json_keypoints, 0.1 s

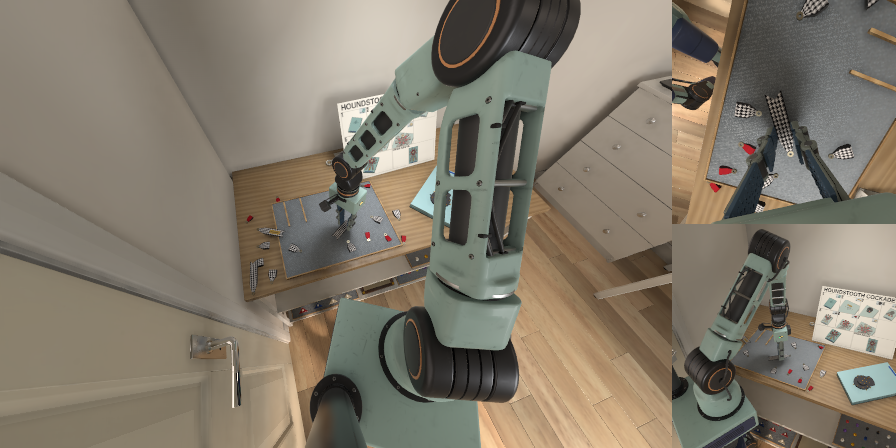R 394 206 59, 0 0 -100, 43 90 0, 25. Base. Camera -14 150 730, 50 11 -86, 22 -98 0
{"arm": {"points": [394.4, 206.3, 178.7, 384.7, 185.6, 58.7, 404.2, 226.7, 58.7]}, "base": [0.0, 0.0, 0.000]}

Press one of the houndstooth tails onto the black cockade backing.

{"arm": {"points": [408.4, 190.1, 197.2, 403.1, 181.6, 77.2, 413.9, 198.4, 77.2]}, "base": [-0.1, -0.2, 0.000]}
